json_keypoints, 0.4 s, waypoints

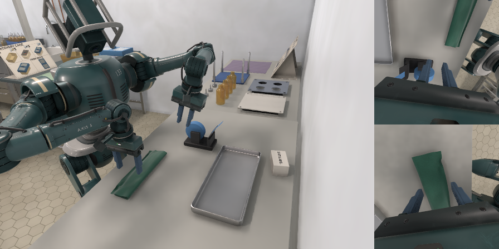R 358 -125 938, 0 0 -100, -97 -26 0, 70. L 416 100 1032, -25 -7 -97, -93 -26 26, 26. Base. Camera 933 -485 1440, -57 67 -48, 77 63 -5
{"right": {"points": [358.3, -124.8, 1058.1, 401.1, -113.2, 937.9, 314.6, -136.7, 938.3]}, "left": {"points": [445.8, 109.0, 1147.6, 394.0, 94.4, 1037.9, 437.3, 106.3, 1025.7]}, "base": [0.0, 0.0, 0.000]}

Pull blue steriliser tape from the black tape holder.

{"right": {"points": [361.1, -104.7, 1050.9, 406.1, -92.5, 930.7, 315.2, -117.1, 931.1]}, "left": {"points": [517.7, 159.1, 1163.2, 454.4, 141.6, 1060.1, 496.1, 153.2, 1043.1]}}
